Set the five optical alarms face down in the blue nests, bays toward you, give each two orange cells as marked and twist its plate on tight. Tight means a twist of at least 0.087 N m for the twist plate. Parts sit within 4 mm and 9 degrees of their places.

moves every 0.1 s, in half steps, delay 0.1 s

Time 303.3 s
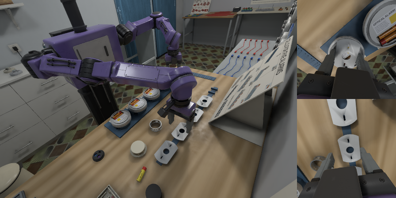C538 R520607342499600499578500437070e441548369 L526603448501600501400501504057e510535528

L500502500500516500500e501502498
L500502500
hold
hold
hold
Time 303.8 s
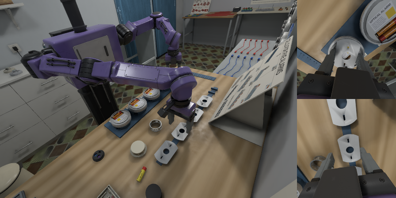C538 R520607342499600499578500437070e441548369 L526603448502600501401501511057e510536528

L500502500500504500500
L500502500500508500500
L500502500500518500500
L500502500500524500500
L500502500500530500500
L499502502500534500500
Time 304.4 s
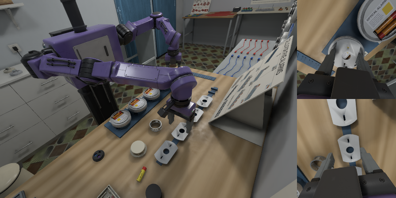C538 R520607342499600499578500437070e441548369 L526603448502600500402502521057e510536528

L499502502500536500500
L499502502500536500500
L500502500500536500500
L502502501500536500500
L502502501500536500500
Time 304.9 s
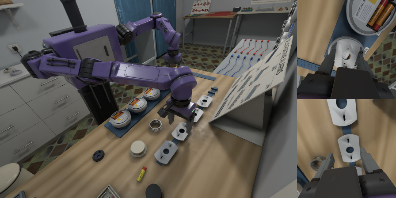C538 R519607342499600499578500437070e441548369 L526603449502600500410501544057e510536528

L500500500500532500500
L500500500500526500500
L500500500500518500500
hold
hold
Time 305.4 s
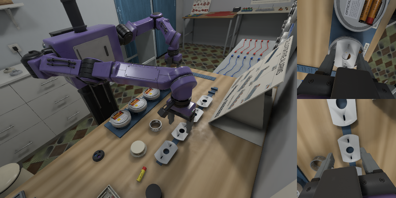C538 R520607342499600499578500437070e441548369 L527603449502600500421501561057e510536528

L500500500500502500500
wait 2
L500500500500502500500
L502500501500504500500
L502500501500508500500
L502500501500512500500
